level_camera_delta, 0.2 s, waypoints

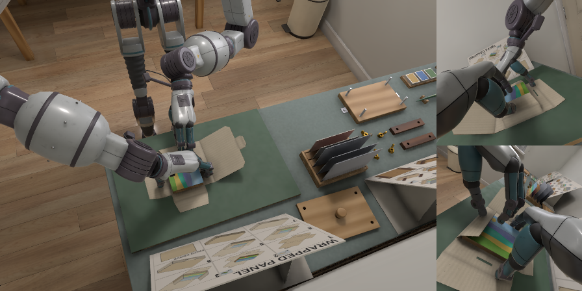R -35 909 410, 3 100 0, 93 -3 36, 119, tips 22 -13 151, 30 130 153, 6 130 154. L -47 866 496, 1 89 -46, -31 44 84, 31, tips 21 -32 154, 29 -84 155, 6 -84 155. Base. Camera 940, 7 86 50, 100 -8 0

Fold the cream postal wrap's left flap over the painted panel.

R497517501501500504489t500504501i500499500m500494502 L502499499500500500502t500502500i500501500m500500500
